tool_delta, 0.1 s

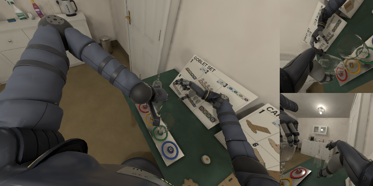R 232 488 403, -82 54 17, -33 -70 63, 92, tips 15 -7 124, 24 100 126, 6 100 125, -10 40 66, -21 39 60. L 80 450 297, -13 94 31, -92 0 -39, 69, tips 15 -7 124, 23 -90 126, 6 -91 125, -10 -43 56, -22 -42 51. Base. Head 20 51. Camera 669, 0 78 62, 100 0 0

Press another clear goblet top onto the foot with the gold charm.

R500500500500500500501t500499500i500500500m500500500r500500500l500500499 L501500501500501500485t501467495i498515500m500520497r500500500l500500500 B500500500 E499500
